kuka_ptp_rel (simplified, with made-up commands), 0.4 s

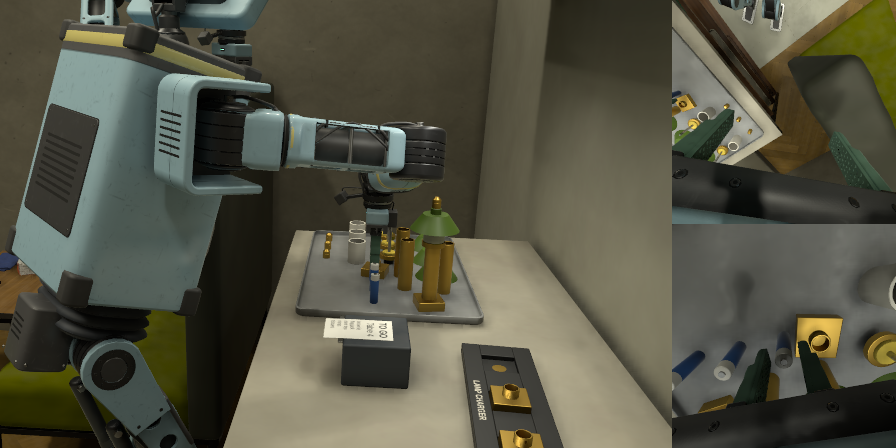R joints 103 29 -103 92 -95 75 -73, 497 -132 880, 0 0 -100, 67 74 0, 33. L joints 4 139 37 119 138 -79 47, 353 249 1213, 0 0 -100, 0 100 0, 110. Torso joints 469. Base. Camera -516 -1195 1382, 62 73 -28, 77 -64 4

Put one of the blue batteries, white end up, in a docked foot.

R: PTP_REL {A1 -0.44, A2 -0.12, A3 -0.18, A4 -0.37, A5 -0.33, A6 -0.40, A7 -0.13}
R: GRIP(31.7)
